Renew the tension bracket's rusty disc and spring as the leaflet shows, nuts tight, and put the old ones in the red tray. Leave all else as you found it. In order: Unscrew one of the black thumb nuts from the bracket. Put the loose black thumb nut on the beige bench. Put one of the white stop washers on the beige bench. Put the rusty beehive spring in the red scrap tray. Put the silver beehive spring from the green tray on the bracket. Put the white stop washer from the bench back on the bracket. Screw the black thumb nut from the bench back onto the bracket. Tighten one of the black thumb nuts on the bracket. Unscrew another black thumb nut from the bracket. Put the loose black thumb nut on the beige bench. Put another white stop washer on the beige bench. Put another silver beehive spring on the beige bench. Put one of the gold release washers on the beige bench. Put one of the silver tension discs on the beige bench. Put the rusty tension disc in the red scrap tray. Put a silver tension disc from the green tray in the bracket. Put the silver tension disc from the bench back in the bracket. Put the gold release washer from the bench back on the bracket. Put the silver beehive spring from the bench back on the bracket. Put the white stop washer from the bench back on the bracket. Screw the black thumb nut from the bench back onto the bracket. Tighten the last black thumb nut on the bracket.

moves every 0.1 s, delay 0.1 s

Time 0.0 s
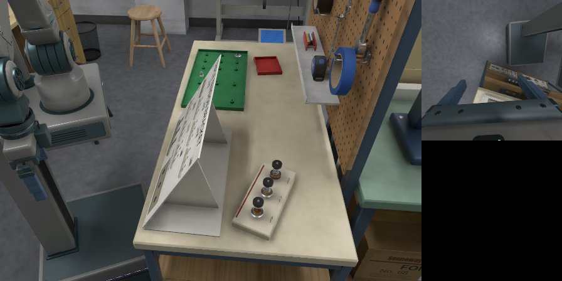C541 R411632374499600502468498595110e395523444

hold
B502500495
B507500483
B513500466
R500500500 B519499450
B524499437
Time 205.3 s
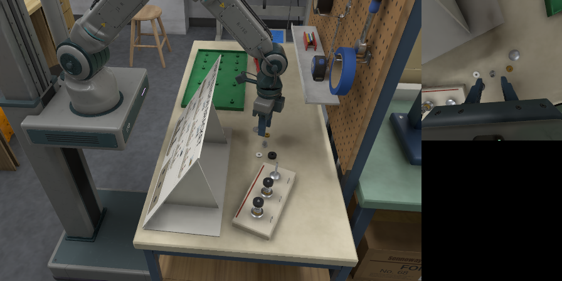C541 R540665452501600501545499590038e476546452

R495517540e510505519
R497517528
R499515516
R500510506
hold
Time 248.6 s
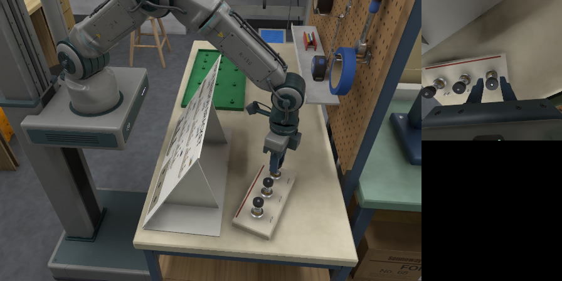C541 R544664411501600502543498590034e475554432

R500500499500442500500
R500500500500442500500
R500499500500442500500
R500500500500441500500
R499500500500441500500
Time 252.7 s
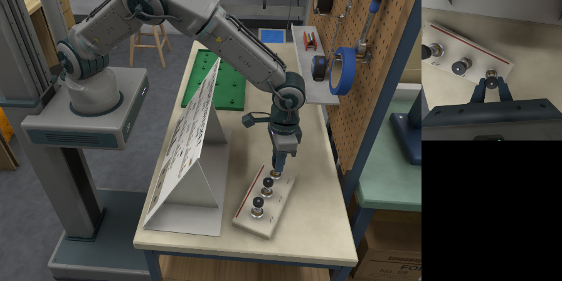C541 R544663411500600502503498600024e472556426

R498500500500558501500
R498500500501558501500e507498515
R498500501501559500500
R498500501500559500500
R499500501500558500500
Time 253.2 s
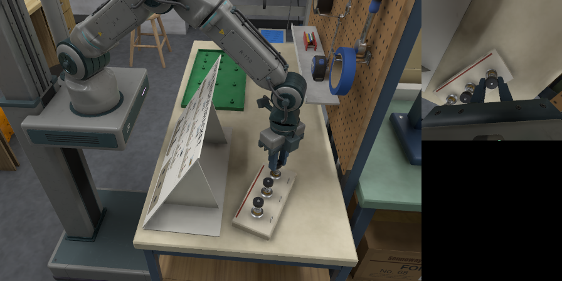C541 R545664410502600501588498547024e476554435

R499500501500558500500
R499500501500558500500e507500514
R499500501500558500500
R499500501500559500500
R499500500500559500500
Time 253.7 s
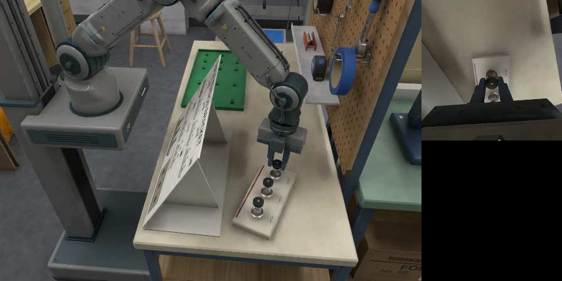C541 R544664410502600499585498448024e480554444

R499500500500558500500
R500500500500558500500
R500500500500558500500
R500500500500558500500
R500500500500555500500
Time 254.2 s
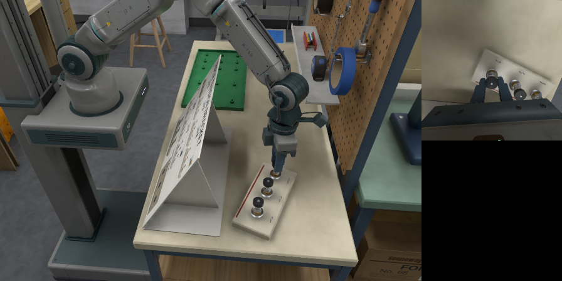C541 R544664410500600498487498401024e486556455

R500500500500536500500
hold
hold
hold
R500500500500500500514
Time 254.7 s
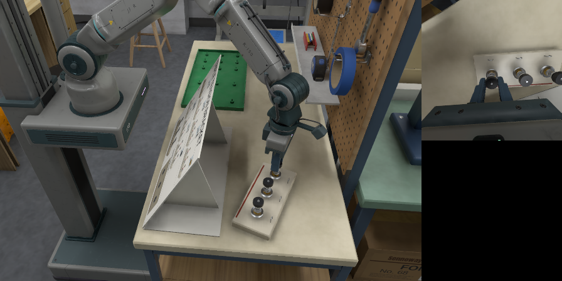C541 R543664410499600498457498410024e487557458

R500500500500500500510
hold
hold
R500500500500487500500
R500501500500465500500
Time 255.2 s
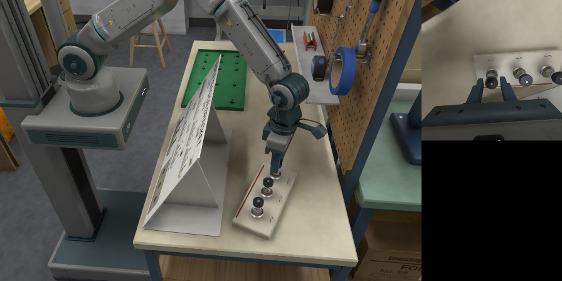C541 R544664410499600498463498407034e487557458

R500500499500449500500e491494482
R500500499500443500500
R500499500500442500500
R500500501501441500500
R500500500501441500500
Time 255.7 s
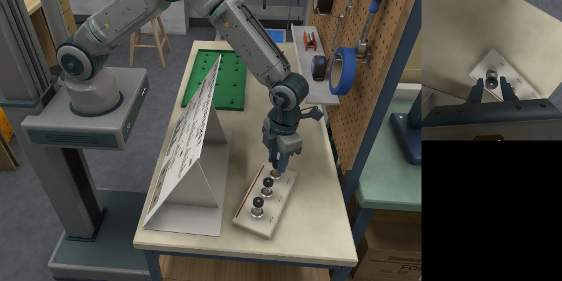C541 R544664410501600499557498418034e483555449

R500500499500442500500
R500500500500442500500
R500500501500442500500
R500499499500442500500
R499499500500442500500e490500479
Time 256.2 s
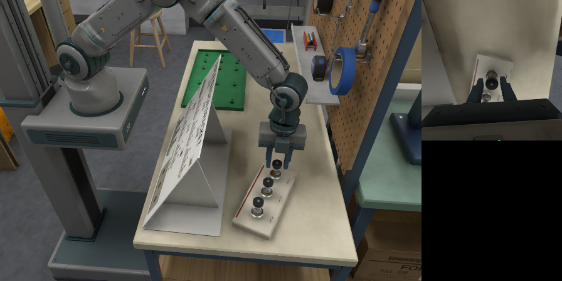C541 R544664410502600500600498497034e480554442

R499500500501442500500
R499500500501442500500
R500500500500441500500
R500500500500441500500
R500500500500442500500
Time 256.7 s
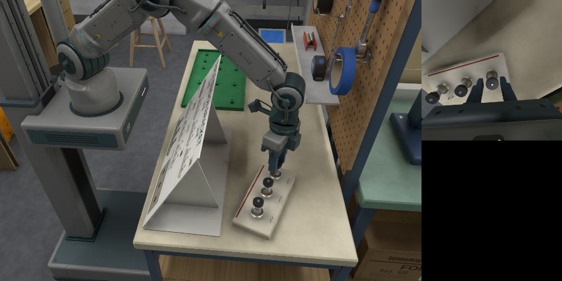C541 R544664411500600502543498590034e474555431

R500500500500442500500
R500500501500442500500
R500500500500442500500
R501500499500442500500e492508480
R500501500500441500500
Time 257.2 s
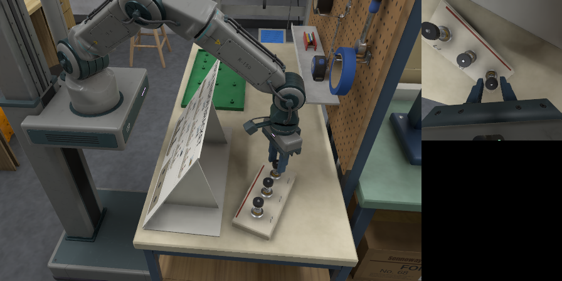C541 R544664411499600501444498583034e470558422

R500501500500441500500
R500500501500442500500
R500500500500442500500
R500500500500442500500
R500500500500442500500e492513483
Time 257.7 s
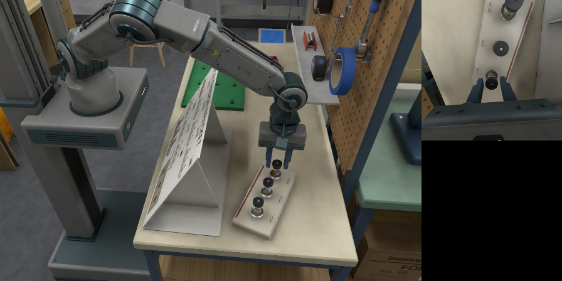C541 R543664411498600500400498503034e467562415

R500500500500442500500
R499500499500441500500
R500500500500441500500
R500500501500442500500
R500500500500442500500
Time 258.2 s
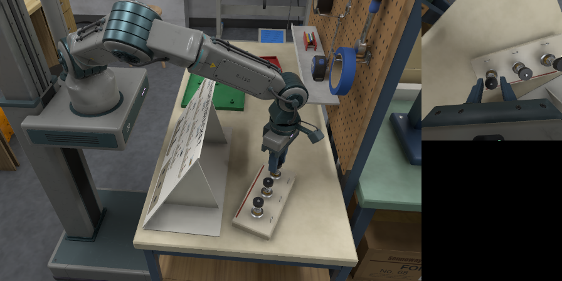C541 R543664410499600498447498415034e464568407

R500500500500454500500e495512488
R500500500500476500500
hold
hold
R500500500501501500474
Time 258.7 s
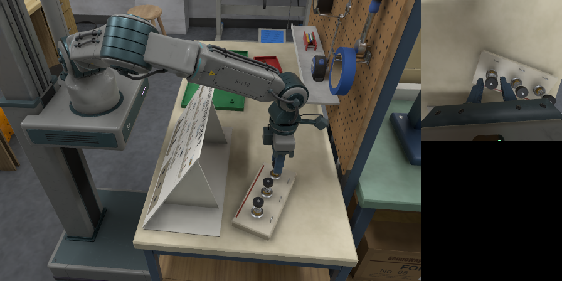C541 R544664410500600498497498400034e463572403

hold
hold
hold
R500500500500504500500
R500500500500523500500
R500500500500544500500
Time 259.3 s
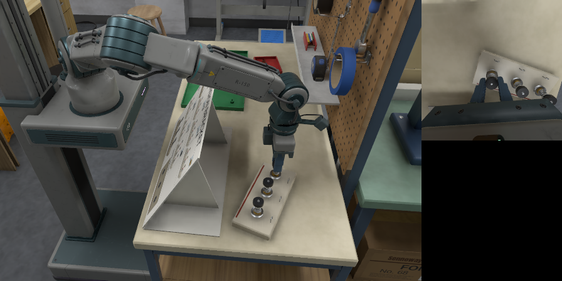C541 R544664410500600498491498400024e463571404

R500500500500556500500
R500500500500558500500
R500500500500559500500e505489513
R499500500500559500500
R499500500500558500500
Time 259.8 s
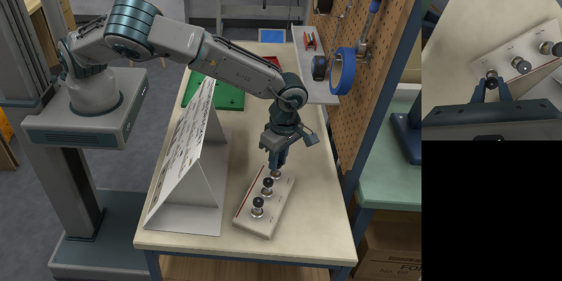C541 R544664411499600499417499444024e465566409

R499500500500558500500
R499501500500559500500
R499501500500559501500
R499501500500558501500e507492514
R499500500500558501500
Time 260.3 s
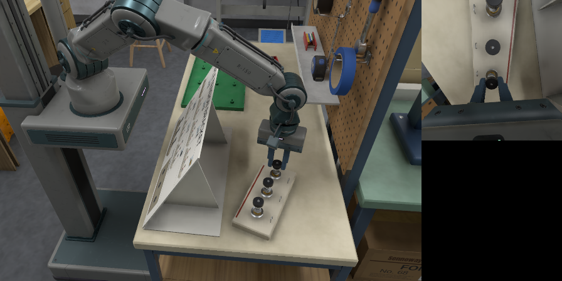C541 R544664411499600501415498553024e469559419

R499500500500559501500
R499500500500559501500
R499500500500558500500
R499500500500558500500
R499500500500559500500
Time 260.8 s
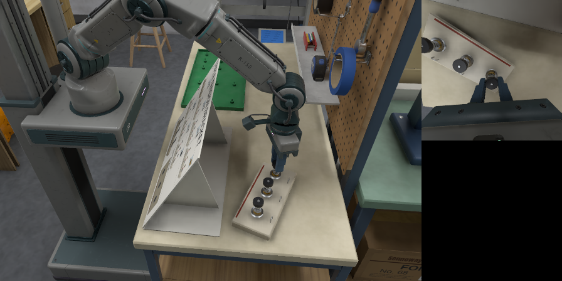C541 R544664411500600502493498600024e472556426

R499500500500559500500e507497514
R499501500500558500500
R499501500501558500500
R499501500501558500500
R499501500500559500500
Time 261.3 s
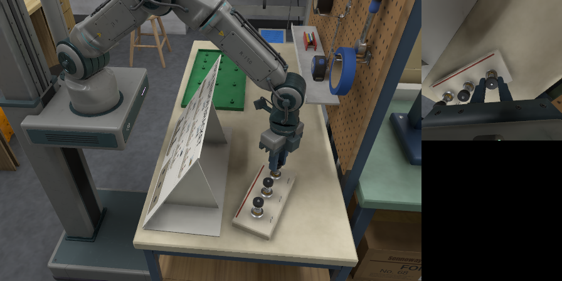C541 R545664411502600501588498547024e477554436

R499501500500559500500
R499501500500558500500
R499501500500558500500
R499501500500558500500
R499501500500558500500
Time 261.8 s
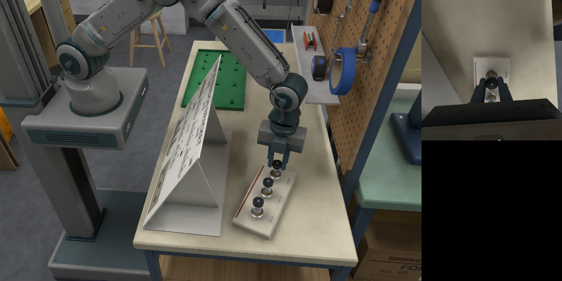C541 R544664410502600499590498457024e481554444

R499501500500558500500e507503515
R499501500500559500500
R499501500500559500500
R499501500500558500500
R500501500500554500500
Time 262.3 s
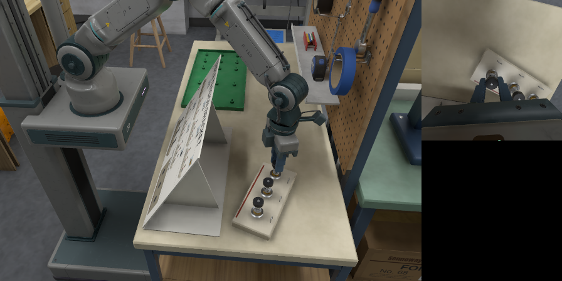C541 R544664410501600498497498400024e486556455

R500501500501535500500
R500500500501514500500
hold
hold
R500500500500500500514
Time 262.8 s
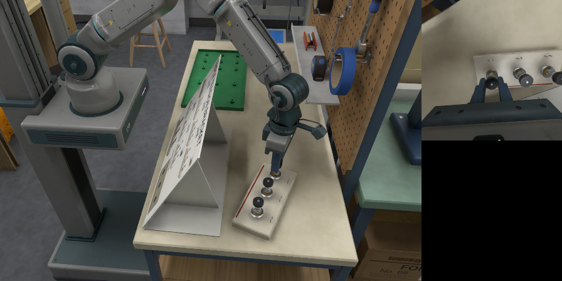C541 R544664410500600498456498410024e487557458

R500500500500500500510
hold
hold
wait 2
R500500500500497500500
R500500500500481500500
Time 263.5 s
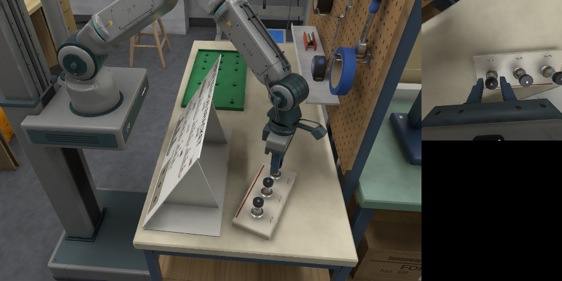C541 R544664410500600498458498409034e487557458

R500500500500463500500
R500500500500450500500
R500500500500444500500e491495480
R499500500500442500500
R499499499500442500500
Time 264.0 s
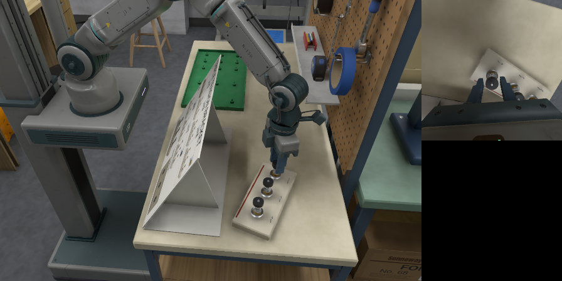C541 R544664410501600498531498405034e484555452

R500500500500442500500
R501500500500442500500
R500500500501442501500
R500499500500441501500
R500500501500441500500
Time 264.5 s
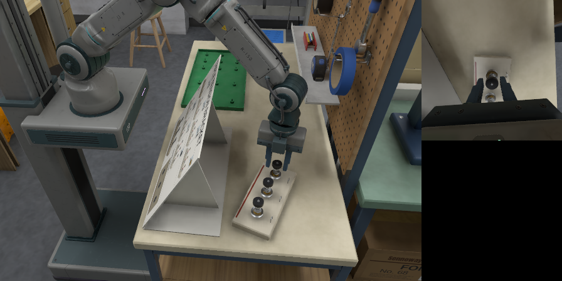C541 R544664410501600500599499489034e479554441

R500500501500442500500e490500479
R499500500500442500500
R500500499501442500500
R500500500501442500500
R500500500500442500500
